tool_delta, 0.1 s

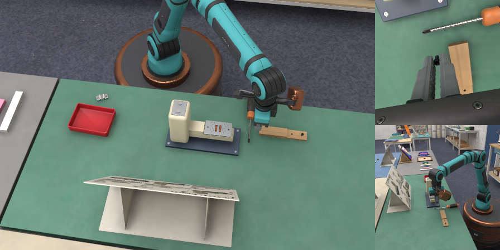R 221 1203 794, -1 100 0, 15 0 99, 8. Camera 1295, -2 83 55, 100 2 0

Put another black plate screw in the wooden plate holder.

R448515516500499500499
